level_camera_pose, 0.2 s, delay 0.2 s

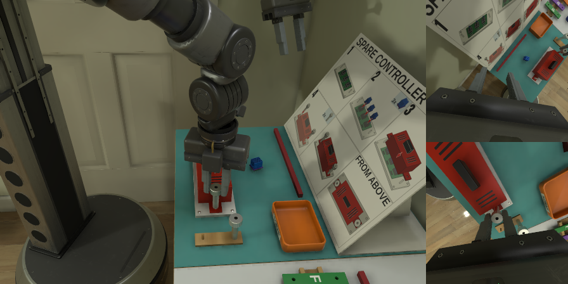R 14 484 498, 0 100 0, 97 0 -25, 24. L 194 321 805, 22 90 -37, -86 -1 -52, 44. Base. Camera 1354, 1 60 80, 100 -2 0
R504621375500600500597500475024 L549580451522590463414499448044 B500500500

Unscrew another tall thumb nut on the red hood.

R503621374500600500600500505039 L548580451
